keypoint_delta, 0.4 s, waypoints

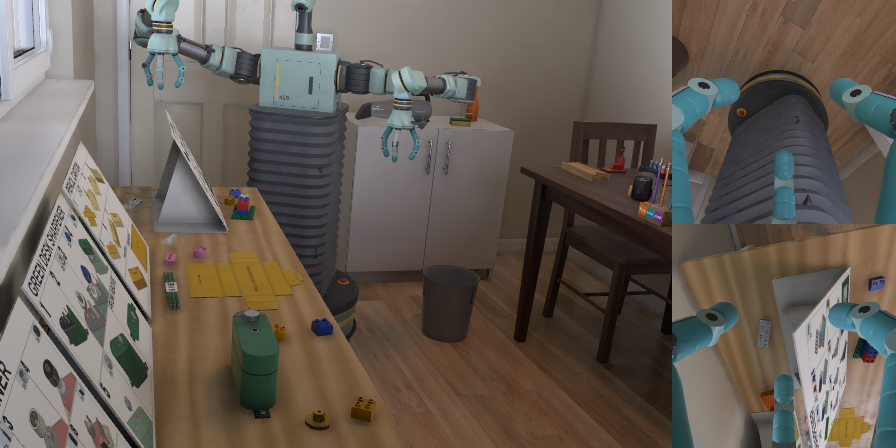R -513 262 2233, 0 100 0, 91 0 -42, 76, tips 0 -46 147, 39 23 147, -40 23 146. L 233 442 2281, 0 100 0, -27 0 -96, 76, tips 0 46 147, 39 -23 147, -40 -23 146. Base. Camera 598, 2 29 96, 100 -7 0

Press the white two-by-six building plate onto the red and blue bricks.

R501500500495500502503500498t500499500i500500500m500500500 L500500500499500496501500504t500500500i500500500m501501501 B509436614
